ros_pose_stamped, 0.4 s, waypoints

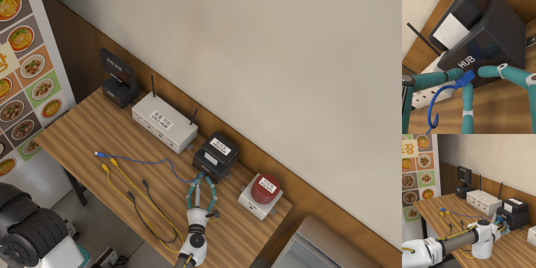R 539 -405 51, 91 40 -12, -2 -26 -97, 19, tips 0 -15 201, 19 11 200, -10 4 199. Base. Camera -18 -569 1335, 48 18 -86, 49 -86 10
pose: {position: {x: 0.5387, y: -0.4052, z: 0.0513}, orientation: {x: -0.672, y: 0.332, z: -0.422, w: 0.510}}
gripper: {position: 0.0192}
thumb: {thumb_x: 0.0000, thumb_y: -0.0153, thumb_z: 0.2011}
index: {index_x: 0.0187, index_y: 0.0108, index_z: 0.1997}
middle: {middle_x: -0.0103, middle_y: 0.0039, middle_z: 0.1993}
base: {forward: 0.0000, left: 0.0000, turn_left: 0.000}

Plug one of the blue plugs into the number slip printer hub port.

pose: {position: {x: 0.5450, y: -0.4018, z: 0.0490}, orientation: {x: -0.677, y: 0.328, z: -0.420, w: 0.508}}
gripper: {position: 0.0038}
thumb: {thumb_x: 0.0000, thumb_y: -0.0114, thumb_z: 0.1998}
index: {index_x: 0.0186, index_y: 0.0102, index_z: 0.1989}
middle: {middle_x: -0.0063, middle_y: -0.0022, middle_z: 0.1970}
base: {forward: 0.0001, left: 0.0000, turn_left: 0.000}
